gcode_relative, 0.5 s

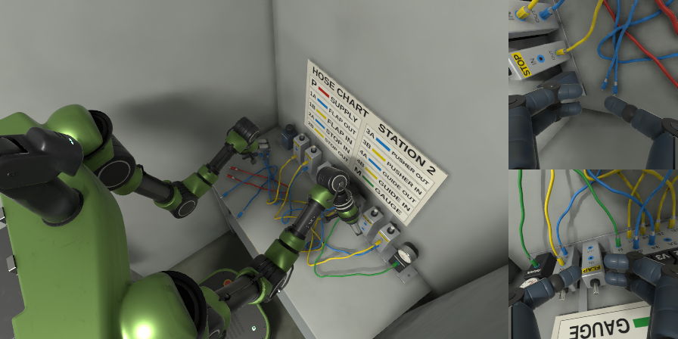R 635 -137 212, 24 0 -97, 17 99 4, 24, tips 0 -21 130, 12 20 130, -12 20 131. L 570 322 142, 52 1 -85, -80 34 -49, 24, tips 0 21 130, 12 -20 131, -12 -20 131. Base. Camera 212 -380 1277, 22 48 -85, 83 -54 -10

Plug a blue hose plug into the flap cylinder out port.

T1 G91 G1 X0.0 Y0.0 Z0.0 A0.0 B0.0 C0.0 S24.3
T2 G91 G1 X28.2 Y-23.3 Z-44.1 A-8.0 B6.0 C15.3 S23.9
